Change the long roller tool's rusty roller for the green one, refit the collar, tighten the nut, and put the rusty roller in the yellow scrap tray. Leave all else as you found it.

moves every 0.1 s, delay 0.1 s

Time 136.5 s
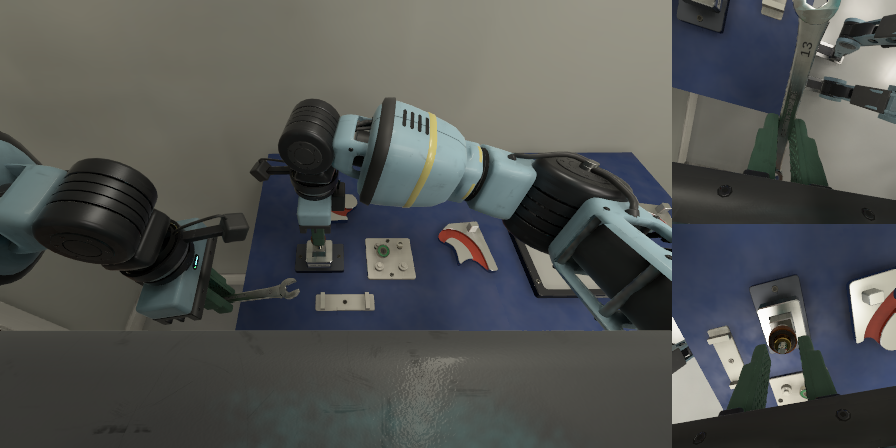C554 R492616328500600500500500600028e566569308 L461605291521598502508500400012e373543280 E500554

hold
hold
hold
R499499499500500500495
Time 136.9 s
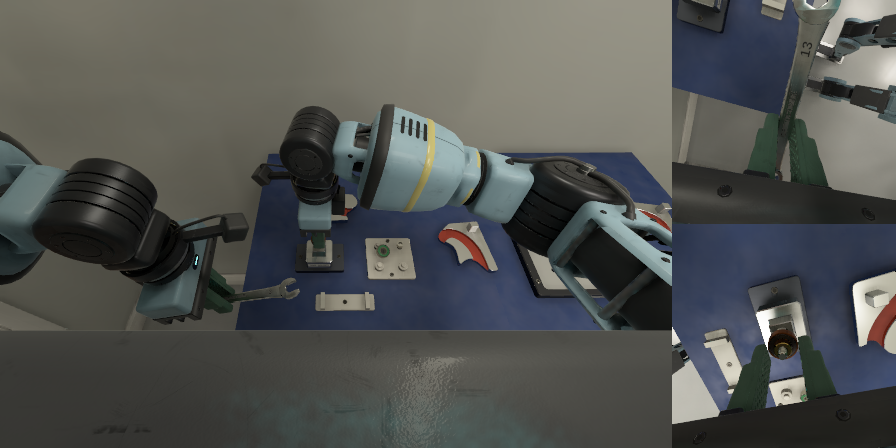C554 R492618328500600500500500600025e566569308 L461605291521598502508500400012e373543280 E500554

R498499499500500500491
hold
R499500500
R499500500500500500493
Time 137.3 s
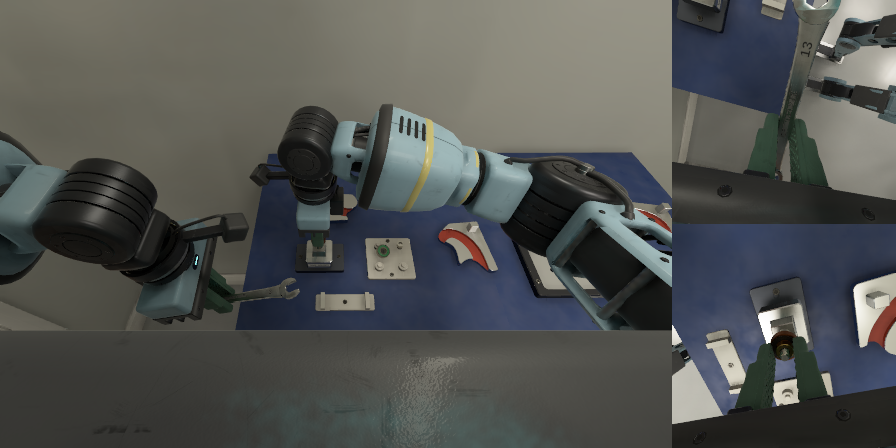C554 R491617328500600500500500600019e566569308 L461605291521598502508500400012e373543280 E500554

hold
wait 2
R500499500500500500496
R501497501
R501495501
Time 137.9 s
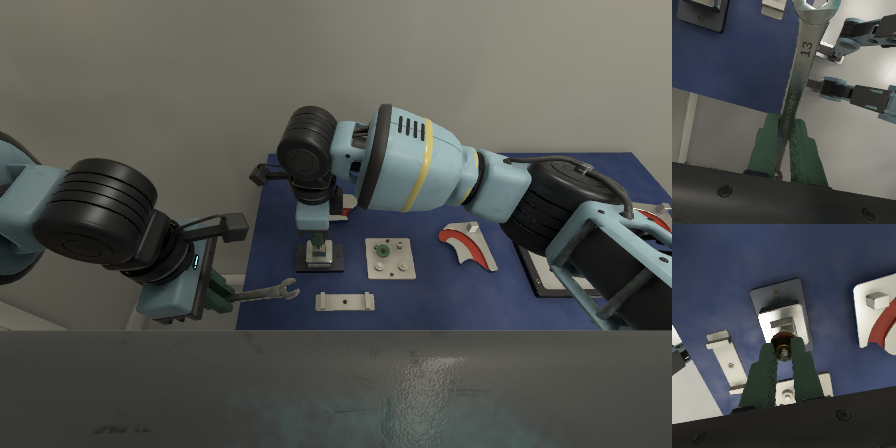C554 R491617328500600500500500600015e566569308 L461605291521598502508500400012e373543280 E500554

R500495500
R500495500
R500494500
R500494500
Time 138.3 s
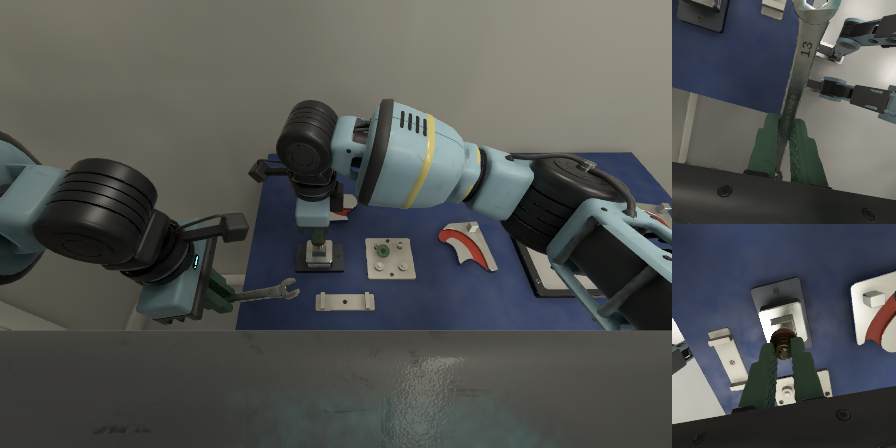C554 R491615328500600500500500600015e566568308 L461605291521598502508500400012e373543280 E500554

R500494500
R500494500
R500495500
hold
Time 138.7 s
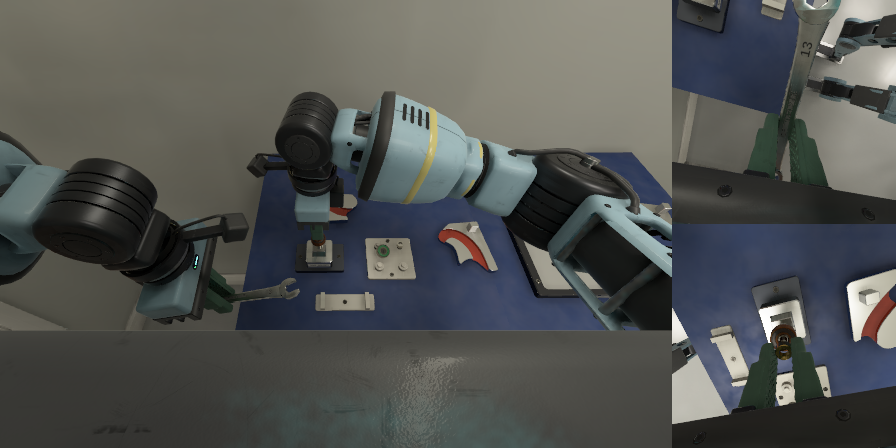C554 R492612328500600500500500600015e566567308 L461605291521598502508500400012e373543280 E500554

hold
hold
R501496500
R504492501
R509491502
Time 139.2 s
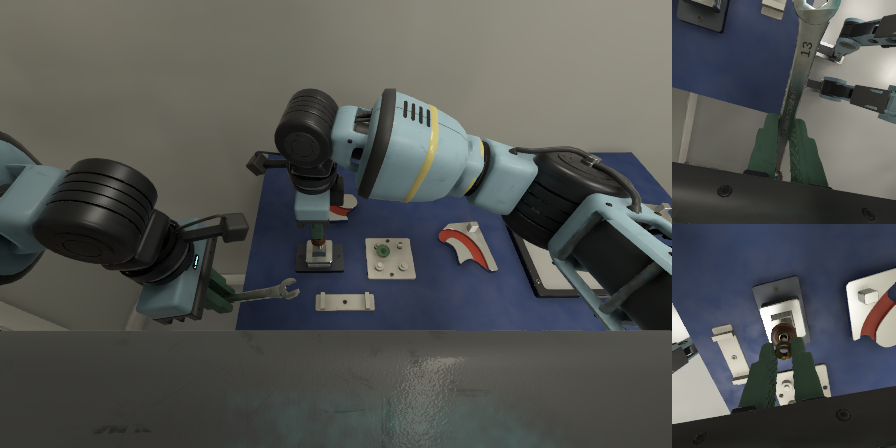C554 R492610328500600500500500600015e566566309 L461605291521598502508500400012e373543280 E500554

R512494502
R515496503
R517498503
R518501503e518497499
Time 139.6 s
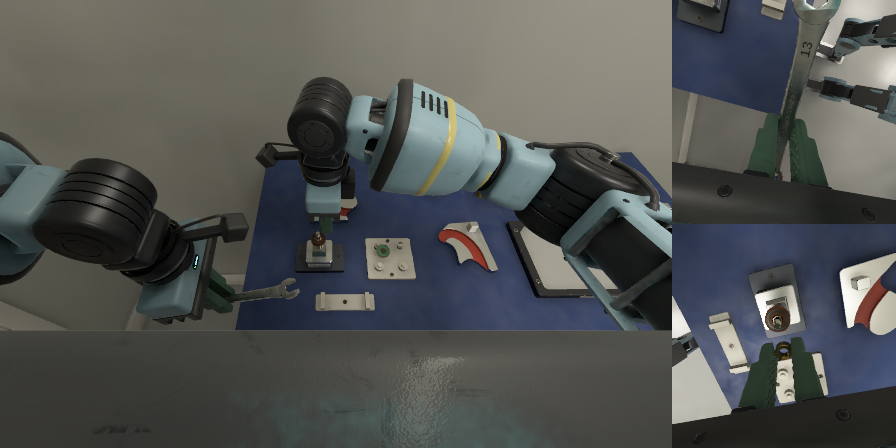C554 R498608329500600500500500600015e572565309 L461605291521598502508500400012e373543280 E500554

R519505502
R518508502
R516513501
R514516501
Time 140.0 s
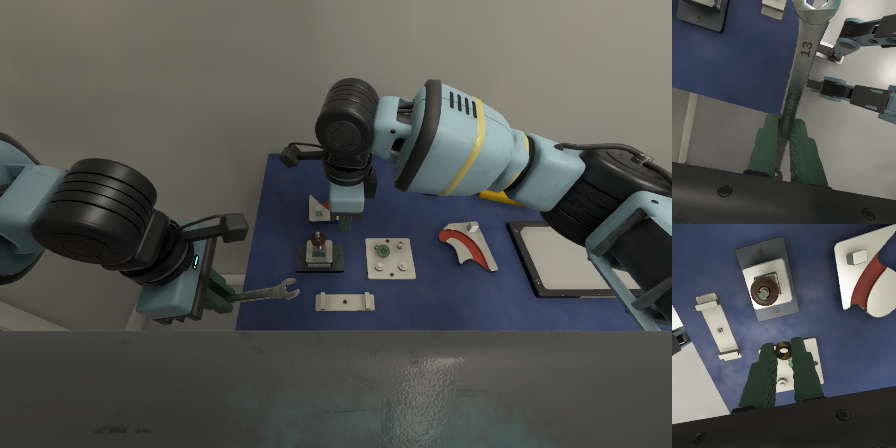C554 R506612330500600500500500600015e579566307 L461605291521598502508500400012e373543280 E500554

R512519500
R509520500
R506520500
R505520500
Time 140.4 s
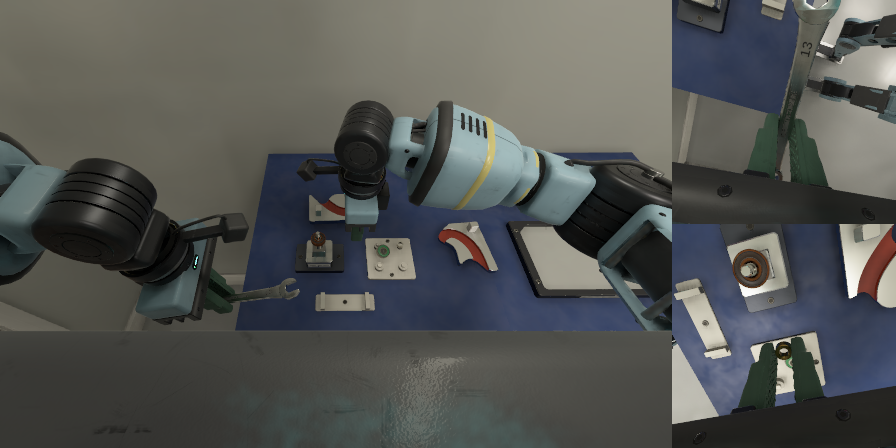C554 R510619330500600500500500600015e583570305 L461605291521598502508500400012e373543280 E500554

R504520501
R502519501
R502518501
R501516500
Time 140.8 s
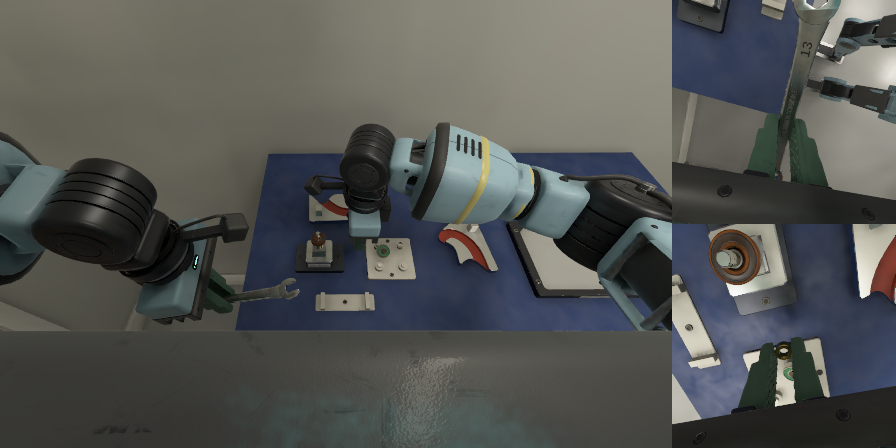C554 R511628331500600500500500600015e584574303 L461605291521598502508500400012e373543280 E500554

R501516500
R500514500
R500511499
R500506499
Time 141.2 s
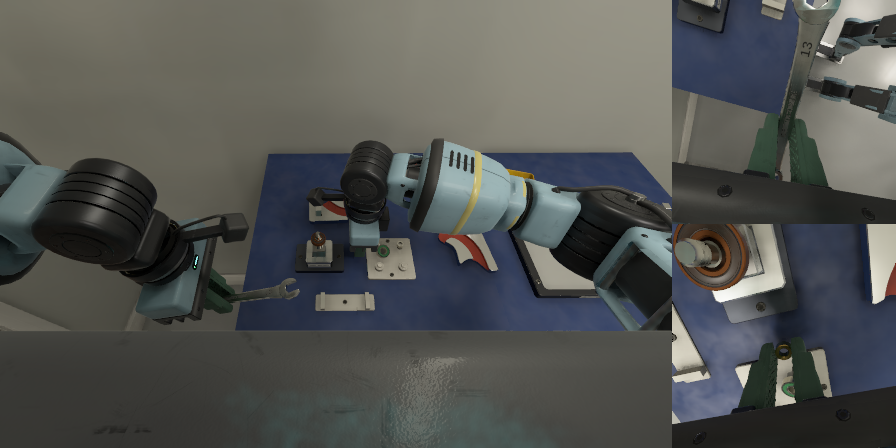C554 R512635331500600500500500600015e583577302 L461605291521598502508500400012e373543280 E500554

hold
hold
hold
R499502500
R499504500
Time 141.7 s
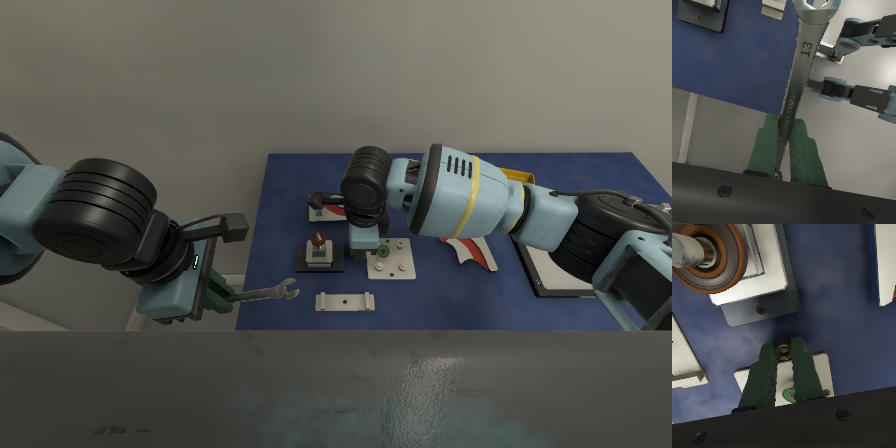C554 R511636330500600500500500600015e583577302 L461605291521598502508500400012e373543280 E500554

R500504500
hold
R501502500
R500502500
